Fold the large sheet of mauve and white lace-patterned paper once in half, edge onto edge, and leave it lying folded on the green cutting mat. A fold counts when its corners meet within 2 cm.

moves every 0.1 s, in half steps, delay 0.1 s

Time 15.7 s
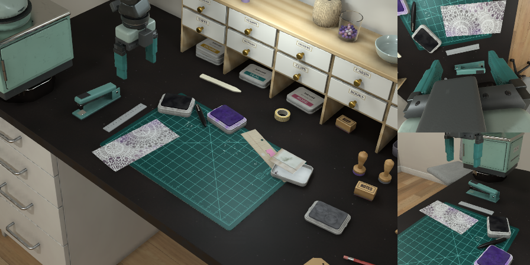C539 R478745606500600500434500425094e430626632

hold
R499504498
R500510496500500500496
R501518493500502500500
R502528490500502500492
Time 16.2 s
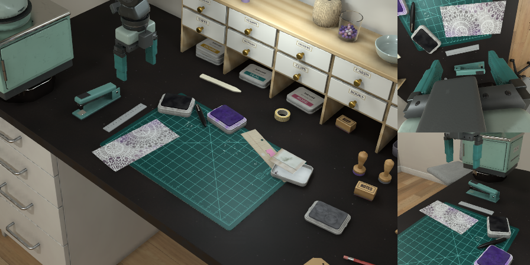C539 R478746606500600500433500425091e431626631

R500538487500504500500
R499550483500504500496
R499558480500504500500
R501564479500504500495
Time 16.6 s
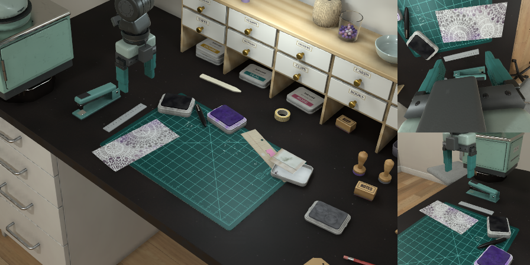C539 R478756602500600500431500427082e435631627

R500564478499504498500
R500564476499506498495
R500562476500506500500
R499562474500504500496
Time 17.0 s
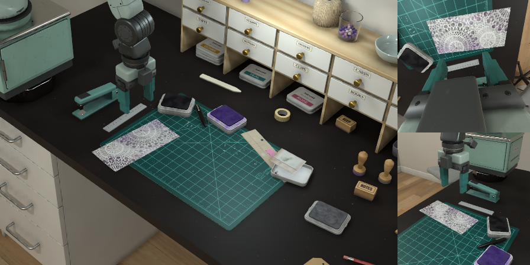C539 R479770597500600500429500430072e443640621

R500560478500504500500
R500556482500504500500
R499550485500504500500
R500544487499504498496
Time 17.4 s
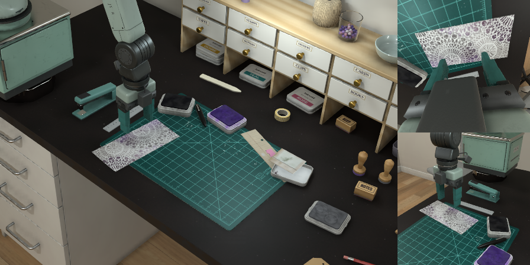C539 R479783593500600500427500432068e448650614

R499530489
R498520492
R499512494
R499504498
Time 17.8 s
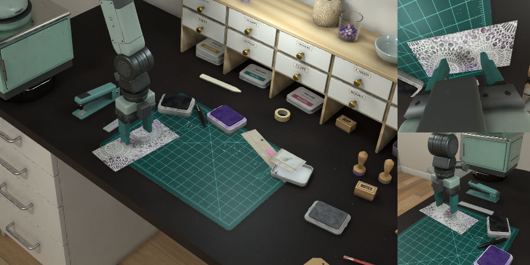C539 R478789591501600500426500433064e451656610

hold
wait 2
R501502502
R501508502
R499512503
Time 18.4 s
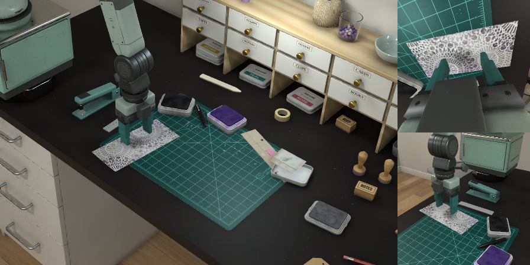C539 R478789591501600500426501433064e451656610

R499512503
R499512503
R501512502
R501512502
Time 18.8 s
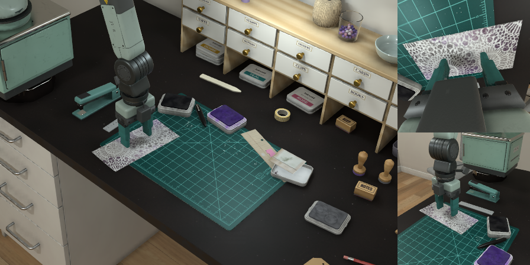C539 R478792591501600500426500433064e452658610

R498510501
R498510501
R501510502
R503510501
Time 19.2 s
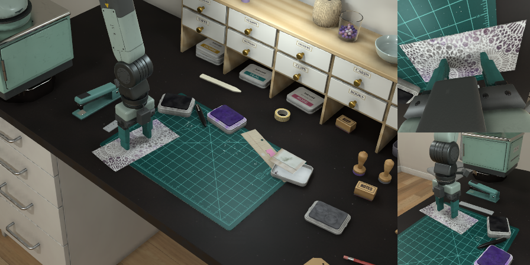C539 R478795591501600500426500433064e453660609

R500508500
R500506500
R500504500
R500504500
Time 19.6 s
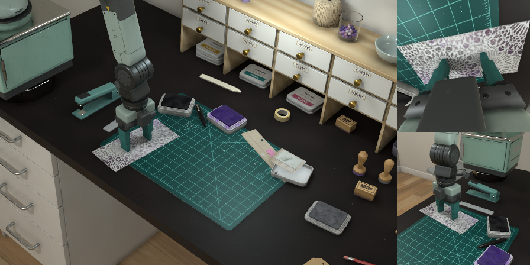C539 R478796592501600500426500433064e454661609

R500504500
R500500500
hold
hold
hold
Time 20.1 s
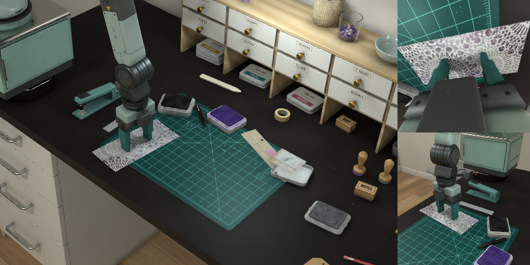C539 R478796592501600500426500433064e454662609

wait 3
R500502500
R500504500
R500506500
R500506500
R500506500500500500500
hold
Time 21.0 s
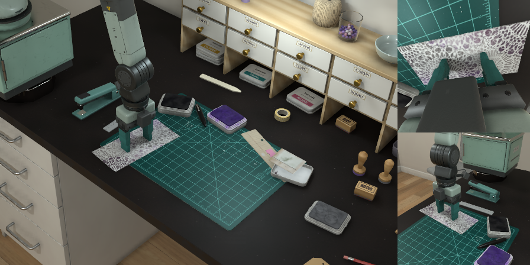C539 R478796592500600500426500433064e454662609

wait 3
R500504500500500500496
hold
hold
R500506500
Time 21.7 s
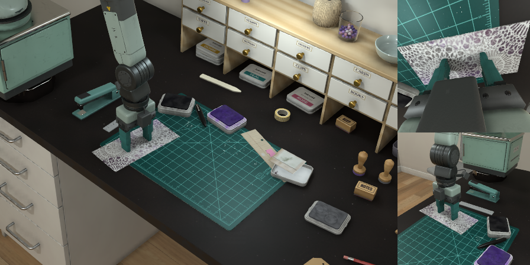C539 R478796591500600500426500433061e454662609

R500506500500500500496
hold
R498504501500500500495
hold
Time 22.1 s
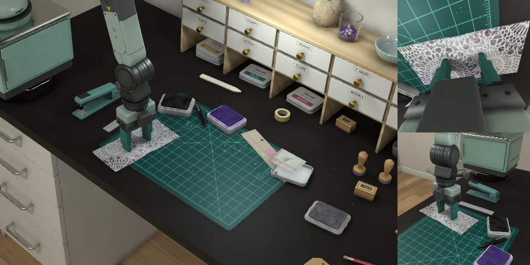C539 R478796591500600500426500433054e454662609

R498506501500500500497
hold
R501506502500500500495
hold
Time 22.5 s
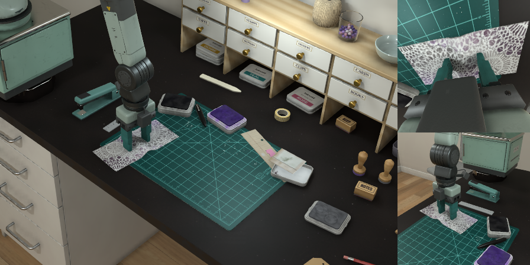C539 R478796591500600500426500433047e454662609

R498506501500500500497
R498504501
R498504501500500500495
R498506501
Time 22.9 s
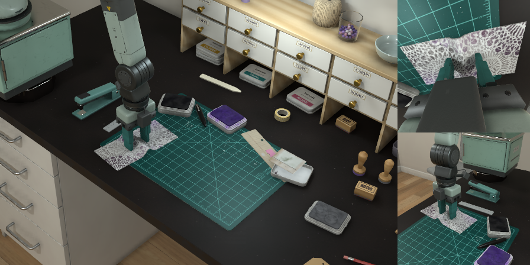C539 R478796591500600500426500433040e454662609

hold
hold
R500506500500500500496
hold
R498504501500500500496
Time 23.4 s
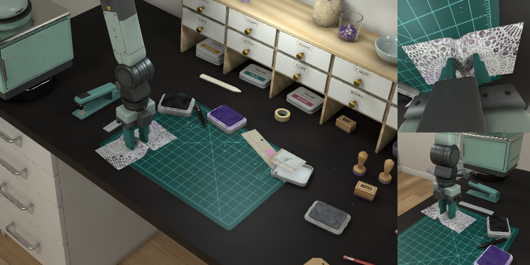C539 R478796591500600500426500433037e454662609

hold
R498506501
hold
R498506501501500502495
hold
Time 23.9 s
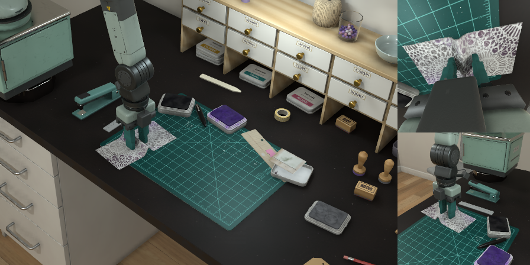C539 R478796591500600500426500433029e454662609

hold
R498504501
R498506501500502500496
hold
R498506501500500500500
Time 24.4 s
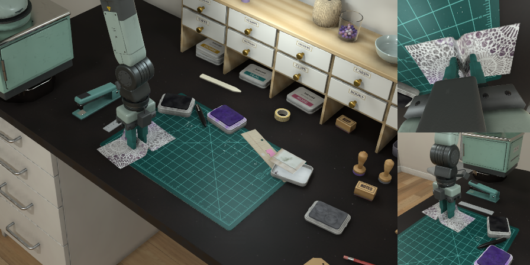C539 R479796592500600500425500433026e454662609

hold
R498504501500500500495
hold
R500506500
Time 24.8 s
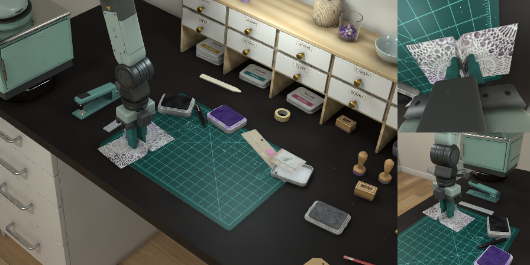C539 R478796591501600500425500433021e454662609

hold
R500506500500500500497
hold
R498504501500500500495
hold
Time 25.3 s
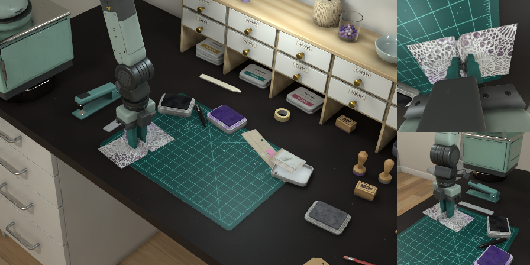C539 R479796591501600500426500433015e454662609

hold
R498506501
R498506501501500502496
hold
R501506502500500500497
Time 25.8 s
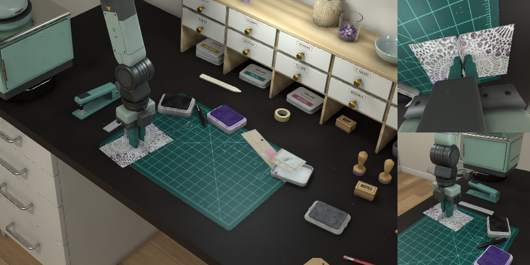C539 R478796591500600500426500433011e454662609

hold
R498504501500500500503
hold
R498506501500500500497
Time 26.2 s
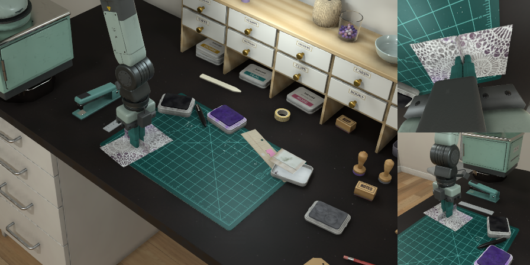C539 R478796591500600500426500433008e454662609

R500506500500500500497
hold
hold
hold
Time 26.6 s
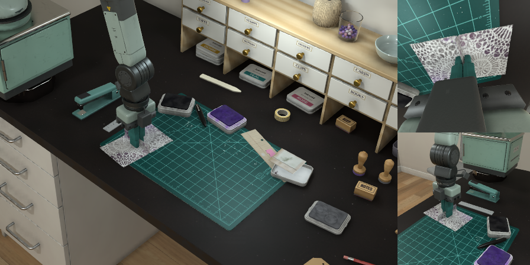C539 R478796591500600500426500433006e454662609

R498504501
hold
R498506501500502500490
hold
R498506501500500500500
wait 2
R499502503
R499498503
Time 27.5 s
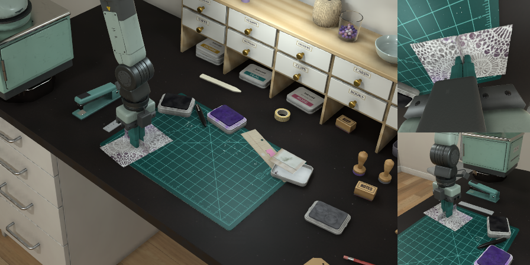C539 R478796591500600500425500433006e454662609

R500492500
R502486499
R500480500
R501476502
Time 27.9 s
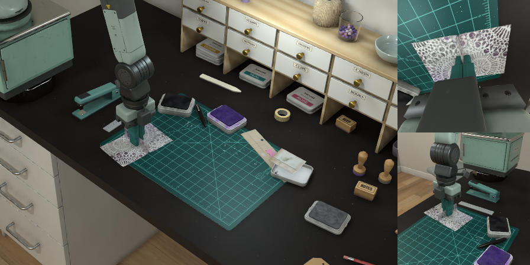C539 R478795592500600500425500433006e453660610

R501474502
R501472502
R501468502
R503466501
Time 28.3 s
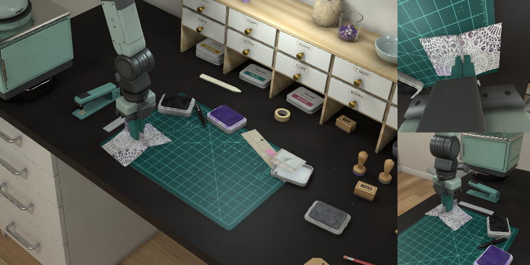C539 R479789592500600500425500433006e452656611

R503466501
R504466503
R504468503
R506470504
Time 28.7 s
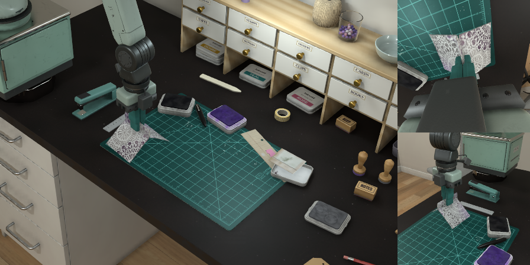C539 R479782592500600500425500433006e449650614

R507472505
R509472505
R512474506
R514476507
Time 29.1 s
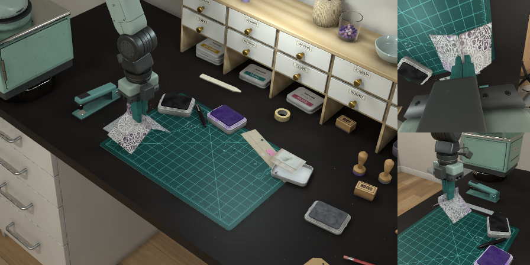C539 R481775593500600500425500434006e447646617

R515478508
R516482510
R518484509
R519486511
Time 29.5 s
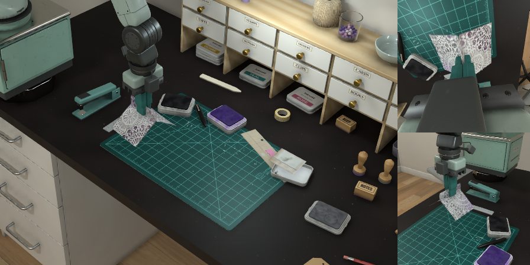C539 R484771595500600500425500433006e446644620

R519490511
R519492511
R518496509
R518498509
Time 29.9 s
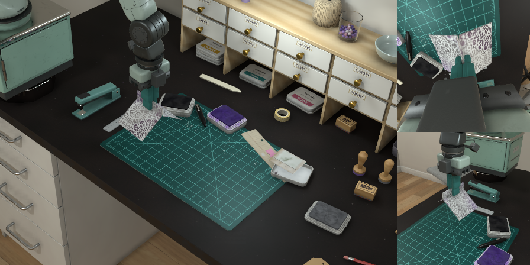C539 R488768597500600500425500433006e447643622

R518498509
R518498509
R515498508
R512498506
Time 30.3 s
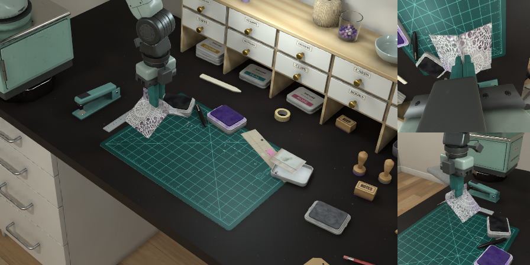C539 R492768599500600500425500433006e449644624

R508498503
R505500502
hold
R502500499
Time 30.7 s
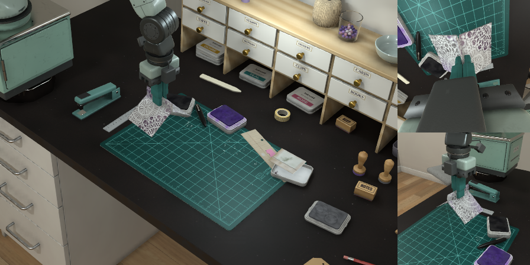C539 R494767600500600500425500433006e450644625

hold
hold
R500500500502500499500
R498502501503500496500
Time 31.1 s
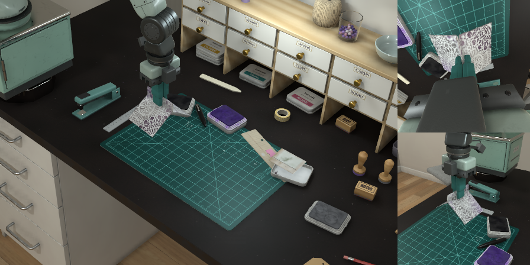C539 R494767600500600500425500433006e450645625

R500502500506500495500
R500502500507500492500
R500502500510500489500
R500502500513500485500
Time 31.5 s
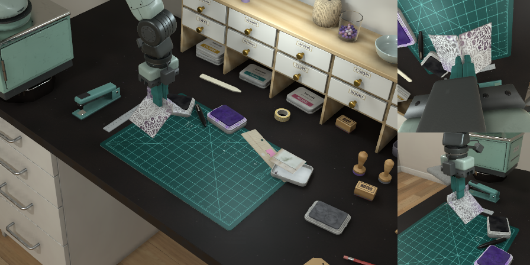C539 R494768600504600504425505434006e448644621

R499502498515500484500
R499504498516500481500
R498504501519500480500
R498504501520500477500
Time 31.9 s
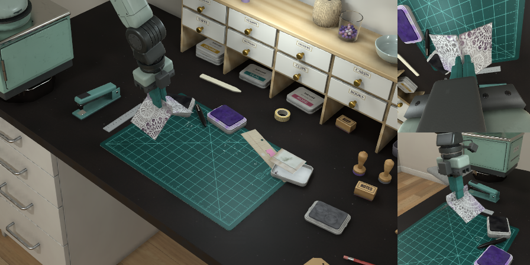C539 R494769600516598514427521435005e441644610

R499504498520500477500
R497504499522500476500
R498504496523500474500
R498504496523500474500
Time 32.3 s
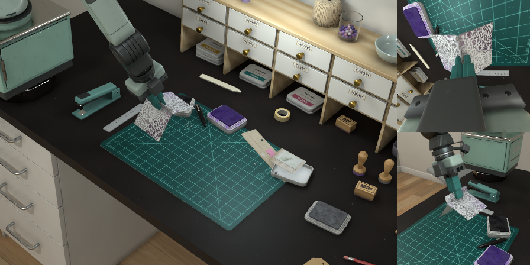C539 R493769600531591528432542440005e429649592

R498504496523500474500
R497504499523500474500
R499506498523500474500
R499506498523500474500
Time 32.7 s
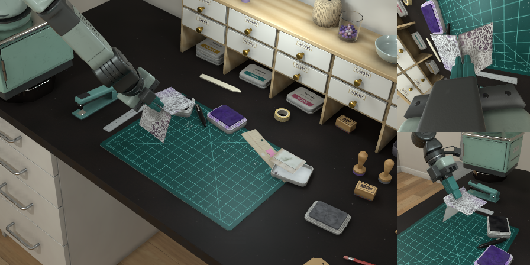C539 R493770600548577542443564449005e413662575

R500504500522500476500
R497504499522500476500
R497504499522500476500
R499504498520500477500
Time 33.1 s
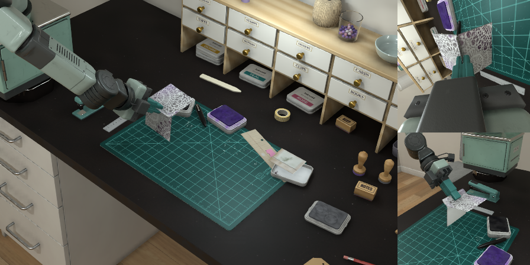C539 R493771599560559554456581461002e398680565

R499504498518500478500
R499504498517500481500
R500504500515500484500
R500504500513500485500
